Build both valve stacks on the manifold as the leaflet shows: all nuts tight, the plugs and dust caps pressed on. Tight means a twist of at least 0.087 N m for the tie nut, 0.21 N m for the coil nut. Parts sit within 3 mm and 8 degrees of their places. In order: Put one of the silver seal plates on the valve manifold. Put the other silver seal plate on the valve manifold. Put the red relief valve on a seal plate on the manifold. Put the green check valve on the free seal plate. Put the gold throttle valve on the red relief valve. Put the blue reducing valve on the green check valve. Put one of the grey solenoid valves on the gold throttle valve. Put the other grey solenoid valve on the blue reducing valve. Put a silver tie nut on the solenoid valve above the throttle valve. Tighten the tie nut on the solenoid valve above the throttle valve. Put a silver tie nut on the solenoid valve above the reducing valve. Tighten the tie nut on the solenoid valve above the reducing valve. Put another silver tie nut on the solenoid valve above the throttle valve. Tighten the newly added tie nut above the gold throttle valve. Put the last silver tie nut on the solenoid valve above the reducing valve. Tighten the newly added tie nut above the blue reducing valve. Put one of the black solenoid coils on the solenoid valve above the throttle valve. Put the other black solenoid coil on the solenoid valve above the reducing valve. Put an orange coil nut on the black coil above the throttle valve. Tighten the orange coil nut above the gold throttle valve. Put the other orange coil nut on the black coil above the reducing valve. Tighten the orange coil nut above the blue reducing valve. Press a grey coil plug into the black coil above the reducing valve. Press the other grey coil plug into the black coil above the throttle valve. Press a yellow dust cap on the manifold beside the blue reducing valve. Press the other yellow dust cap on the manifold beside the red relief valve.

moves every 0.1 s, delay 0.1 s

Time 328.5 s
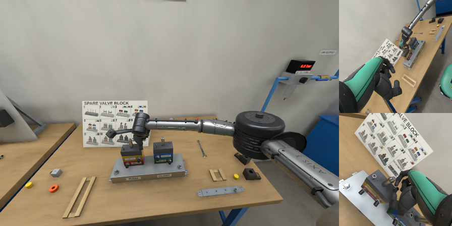C532 R464609353502600500449500586007t517530607i519562608m506544573r490540564l479539558e557549305 L411539278500600500460501408012t517472606i517433608m506456574r490460566l479461559e375559217

R500499502499454501500t500505499i499495500m500500501
R499498502499457501500i500500499
R499499502499459502500
R499499501500471502500t500499500i500499499
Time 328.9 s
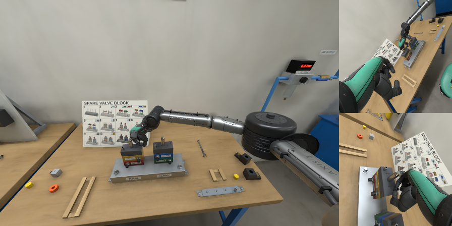C532 R464608354501600501408501539002t518535607i518560608m506544574r490540566l479539560e560551304 L411538278500600500460500408012t517472606i517433608m506456574r490460566l479461559e375559217

Rt501503497i501492497m500500499r500500499l500500499
Rt502511493i503486493m500500497r500500497l500500497
Rt502518488i504482488
Rt502516491i501483489m500500497r500500497l501500497
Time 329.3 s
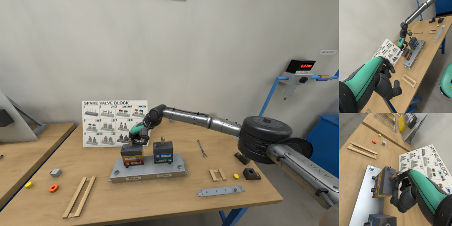C532 R464608354500600501404500529000t518536605i524556607m506544572r490540563l479539557e559552304 L411538278500600500460500408012t517472606i517433608m506456574r490460566l479461559e375559216

R501500499499502500500t502517491i498485490m500500497r500500497l501501497
R502500501499507500500t502515492i501484490m500500497r500500497
R502501502499519499500t502514492i502485490m500500497r500500497l500500498
R503501501499532499500t502512493i502487491m500500497r500500497l500500498e506493501
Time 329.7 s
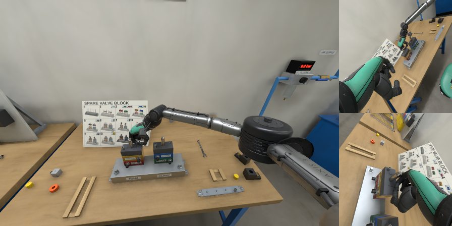C532 R464608354500600500408500540000t517536606i520557608m506544568r491540560l479540554e560551305 L411538278500600500460500408012t517472606i517433608m506456574r490460566l479461559e375559217

R503501500500541500500t502510494i502488492m500500497l500500498
R503501499500545500500t502509495i501489493m500500497r499501498l500501498
R503501499500546500500i501489494m500500497
R502501498500547499500t500508496m500501498
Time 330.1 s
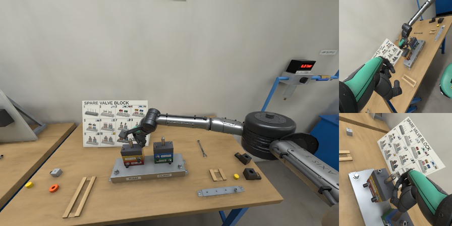C532 R465608354499600499448500586000t519536606i519557608m506544564r490540557l479540552e558549305 L411538278500600500460500408012t517472606i517433608m506456574r490460566l479461559e375559216

R502501498500547499500t500508496m500501498r500501499l500501499
R502501498500547499500e464501498
R502500498501547499500i502490494r500502499
R501500498501547499500
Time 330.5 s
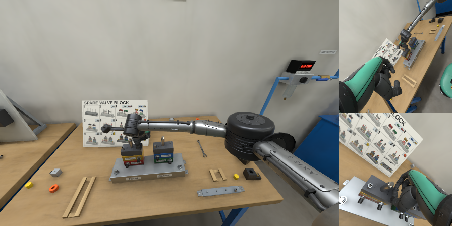C532 R465608353499600500513500599000t519536606i518557608m506545563r490541556l478541551e544550304 L411538278500600500460500408012t517472606i517433608m506456574r490460566l479461559e375559217

R501500498500546500500
R500500498500546500500t500507496e449502483
R500500498500533499500t500504498i501495497
R500499498500512499500t500501500i500500501
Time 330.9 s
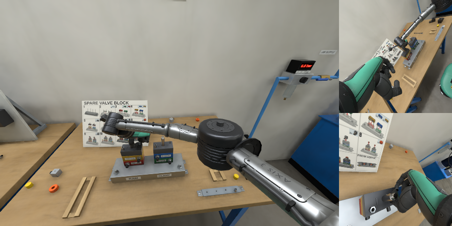C532 R465609353499600500567500574000t519535606i519556608m506545563r490542556l478541551e526552298 L411538278500600500460500408012t517472606i517433608m506456574r490460566l479461559e375559217

R501500499500485500500t500499500i500501500
R501500500500461501500t500498500i500502500
R502501500500447500500t500497500i500502499e556494518
R502500500499442500500t500496501i500503500
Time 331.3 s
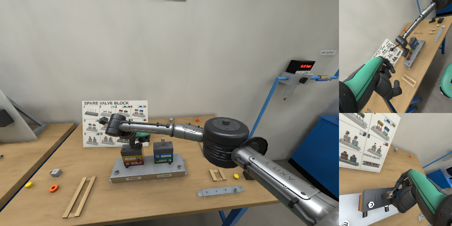C532 R465609353500600500530500595003t519533606i518559608m506545563r490542556l478541551e539551303 L411538278500600500460500408012t517472606i517433608m506456574r490460566l479461559e375559217

R500500500499442500500t499492502i499508500m500499505r500500503l501498502
R499499501499442501500t499497501i499504500m500499509r500498509l500498505e546498503
R499499501499445501500t498505500i500495500m500499511r500498509l500498508
R499498502500450502500t499506499i500495500e525496500
